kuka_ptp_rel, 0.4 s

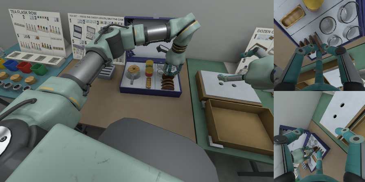R joints 122 56 -111 138 -148 80 61, 514 -210 248, 77 13 -63, -62 -8 -78, 95, tips 0 -56 147, 49 28 147, -48 28 147. L joints 89 11 -82 77 -138 119 41, 568 22 113, 8 2 -100, 96 27 8, 6, tips 0 14 147, 8 -5 146, -7 -5 145. Torso joints 295. Base. Head 22 52. Camera 95 26 522, 56 23 -79, 37 -93 0

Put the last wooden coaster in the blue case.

R: PTP_REL {A1 0.05, A2 0.00, A3 0.02, A4 -0.02, A5 0.08, A6 0.00, A7 -0.04}
R: GRIP(95.7)
L: PTP_REL {A1 -0.98, A2 -0.07, A3 -0.03, A4 -0.03, A5 -0.52, A6 -0.66, A7 0.33}
L: GRIP(0.0)
